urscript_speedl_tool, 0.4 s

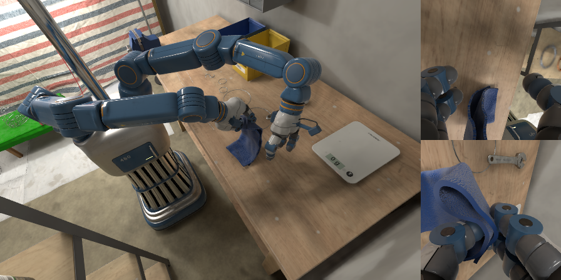R 44 485 436, 64 69 34, 60 -73 33, 0, tips 0 -11 116, 16 8 120, -16 8 119. L 131 521 339, -23 88 -42, -63 -46 -63, 69, tips 0 47 116, 15 -45 117, -15 -45 117. Camera 642, -12 80 59, 99 14 0

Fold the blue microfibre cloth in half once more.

speedl(in_tool([0.057, -0.015, -0.133, 0.57, -0.01, 0.00]), a=5) # right
rq_move(255) # right
set_thumb([0.000, 0.000, 0.000]) # right
set_index([0.000, 0.000, 0.000]) # right
set_middle([0.000, 0.000, 0.000]) # right
speedl(in_tool([-0.031, -0.017, 0.013, -0.11, -0.15, -0.23]), a=5) # left
rq_move(100) # left
set_thumb([0.000, 0.000, 0.000]) # left
set_index([0.000, 0.000, 0.000]) # left
set_middle([0.000, 0.000, 0.000]) # left
